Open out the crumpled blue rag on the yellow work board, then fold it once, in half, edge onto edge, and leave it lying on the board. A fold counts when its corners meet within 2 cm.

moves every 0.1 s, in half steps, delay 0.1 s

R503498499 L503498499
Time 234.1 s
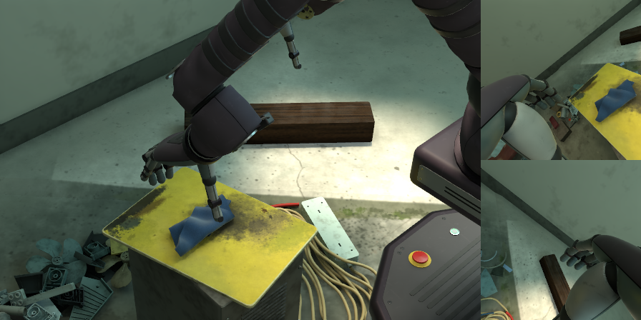C541 R521744622500600500433500574114t515476637i521609641m504609641r487610636l472611618e589634549 L482725488500600500567500426114t515524637i521391641m504391641r487390636l472389618e549597465

hold
Li501500500r500512501l500503502
R500498500 Li502500500m501500500r501549491l498528508
Li502500500m502500500r502571464l501567494
Lr504559438l505575460
Li501500500r502528451l507545439
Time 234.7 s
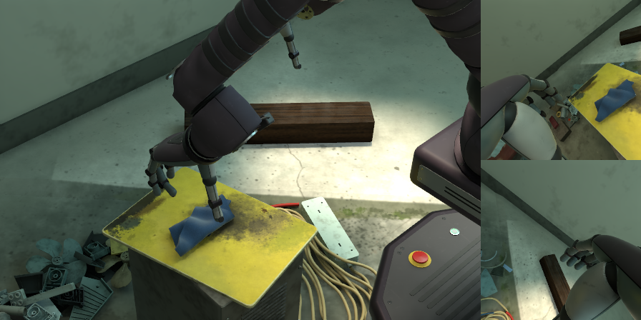C541 R521744622500600500433500574114t515476637i521609641m504609641r487610636l472611618e589634549 L482725488500600500567500426114t515525637i523391641m505391641r489454613l471442621e549597465

Lr502506477l504512456
Lr501501492l502498481
Lt500499500i500501500m500501500r500499494l501499494
L499508509500496500500t500489502i500512500m500512500
L496526524502490501500t500487502
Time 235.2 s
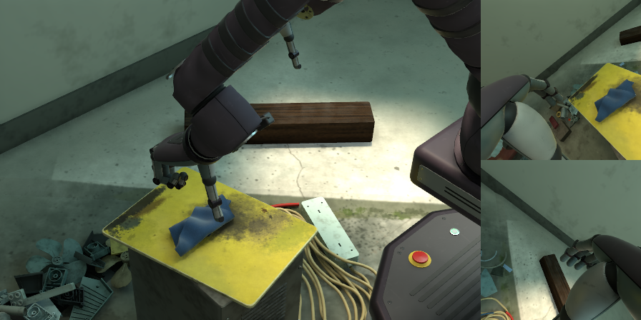C541 R521744622500600500433500574114t515476637i521609641m504609641r487610636l472611618e589634549 L482725488500600500567500426114t515524637i524392641m506391640r491468571l478469563e549597465

L494548542501480503500t500485502i500511500m500512500
L494564553501474503500i500511500m500512500
L495570559501472503500i500512500m500512500
L496562550501476503500i500511500m500512500
L497550541502480501500t500496498i500512500m500512500e459548471
